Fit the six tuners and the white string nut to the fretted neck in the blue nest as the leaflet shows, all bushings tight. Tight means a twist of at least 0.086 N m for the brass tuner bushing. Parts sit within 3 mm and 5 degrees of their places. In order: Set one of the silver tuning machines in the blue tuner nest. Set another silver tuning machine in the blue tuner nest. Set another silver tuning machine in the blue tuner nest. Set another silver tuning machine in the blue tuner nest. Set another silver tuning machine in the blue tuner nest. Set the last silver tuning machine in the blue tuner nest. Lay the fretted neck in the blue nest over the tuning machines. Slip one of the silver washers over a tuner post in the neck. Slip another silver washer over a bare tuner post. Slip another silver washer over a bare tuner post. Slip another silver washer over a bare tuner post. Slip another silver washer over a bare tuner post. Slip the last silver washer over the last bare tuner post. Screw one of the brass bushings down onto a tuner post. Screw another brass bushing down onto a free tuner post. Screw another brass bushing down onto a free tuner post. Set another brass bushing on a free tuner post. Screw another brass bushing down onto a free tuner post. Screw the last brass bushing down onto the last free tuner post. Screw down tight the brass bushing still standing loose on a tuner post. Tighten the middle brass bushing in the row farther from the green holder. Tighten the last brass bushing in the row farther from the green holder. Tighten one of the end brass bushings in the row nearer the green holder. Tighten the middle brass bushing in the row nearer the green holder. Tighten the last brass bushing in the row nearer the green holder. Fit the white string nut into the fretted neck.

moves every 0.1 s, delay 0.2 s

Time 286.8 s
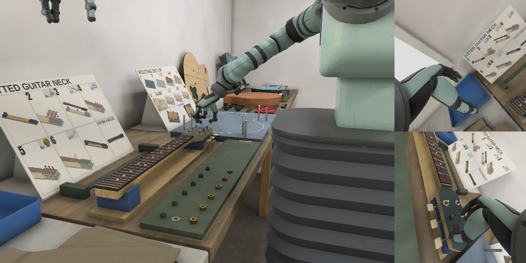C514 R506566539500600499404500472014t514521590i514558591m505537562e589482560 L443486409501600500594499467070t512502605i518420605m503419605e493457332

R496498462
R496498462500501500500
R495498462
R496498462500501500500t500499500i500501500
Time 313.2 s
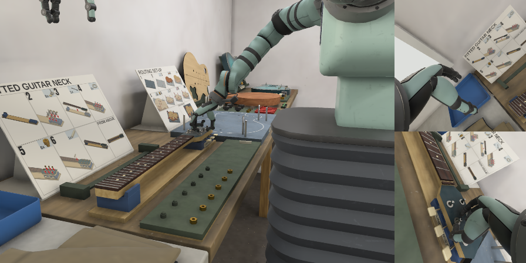C514 R504572540500600499401499484013t514521591i514557592m505536562e577476559 L443486409501600500594499467070t512502605i518420605m503419605e493457332

R501492499
R499491499
R497490499
R494492497
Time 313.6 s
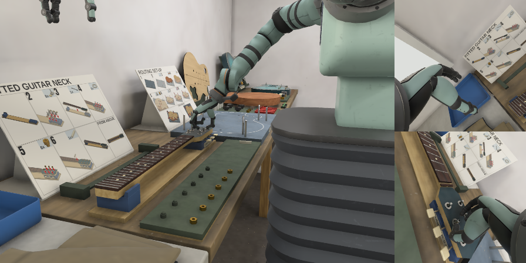C514 R504570540499600499401499484013t514521591i514557592m505536562e577473559 L443486409501600500594499467070t512502605i518420605m503419605e493457332

R491495495i500501500
R487497494
R485498494
R485498493
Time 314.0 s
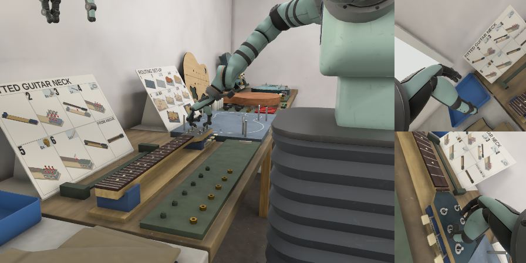C514 R499568538500600499401499484013t514521591i514558592m505536562e573472558 L443486409501600500594499467070t512502605i518420605m503419605e493457332

R486497493e483499494
R488498494e484499494
R490499495
R495500496
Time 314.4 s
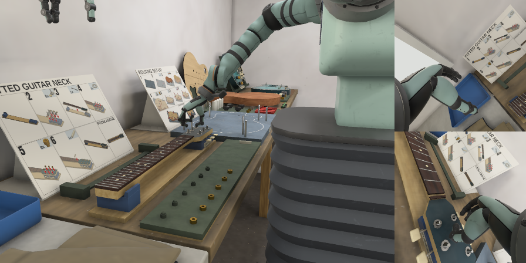C514 R493567536500600499401499484013t514521591i514558592m505536562e566471556 L443486409501600500594499467070t512502605i518420605m503419605e493457332

R498499499
R500499499
R501499499
hold
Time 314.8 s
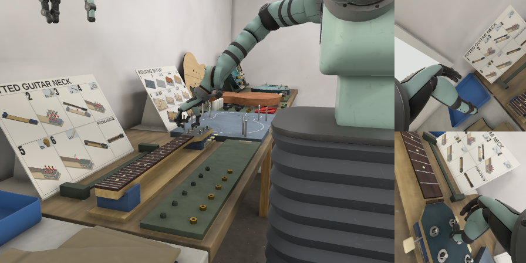C514 R491568535500600499401499484013t514521591i514558592m505536562e565472555 L443486409501600500594499467070t512502605i518420605m503419605e493457332

hold
R501499499t500501499i500499499
R501500499t500504499i500496499m500500499
R500502500t500501500i500499500m500500501
R500503500t500503499i500498499m500500499
R501503500t500503499i500497499m500500497
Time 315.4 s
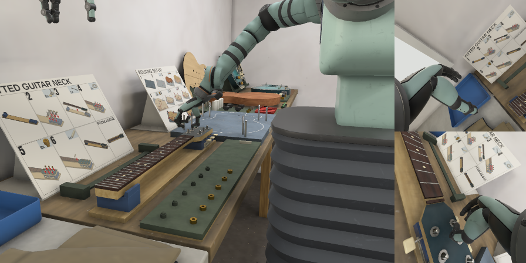C514 R491569535500600499401499484010t514523590i514556591m505536562e564473555 L443486408501600500594499467070t512502605i518420605m503419605e493457332

R501503500t500499500i500499500m500501500
R500503500t500501500i500498500m499500500
R501504500t500499501i500501501m500500502
R501504500
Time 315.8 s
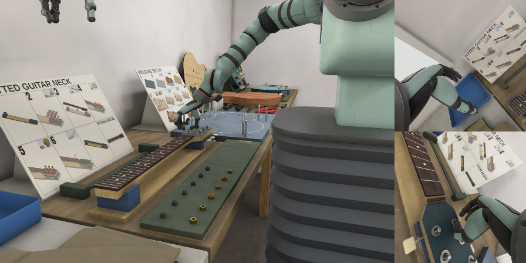C514 R490571535500600499401499484009t514524590i515554591m505537561e564474554 L443486409501600500594499467070t512502605i518420605m503419605e493457332

R501503499
R501501499
R501500500
hold
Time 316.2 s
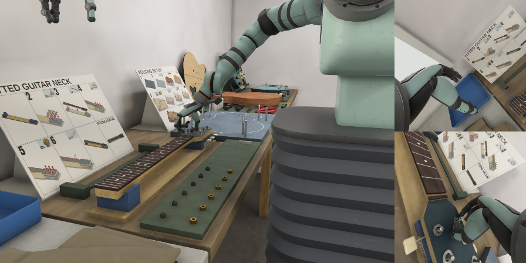C514 R490573535500600499401499484009t514524590i515555591m505536562e564476554 L443486408501600500594499467070t512502605i518420605m503419605e493457332

Rt500499500
R501500499t500502500i500497500
Rt500504500i500495500
hold
Ri500495500
Ri500495500
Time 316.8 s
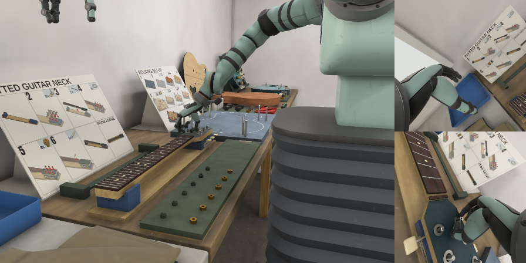C514 R490573535500600499401499484005t514527590i515552592m505536562e564476554 L443486408501600500594499467070t512502605i518420605m503419605e493457332

Rt500501501i500500501
Rt500499501i500501500
Rt501500500i500498499
Rt501501499i501496498m500500498
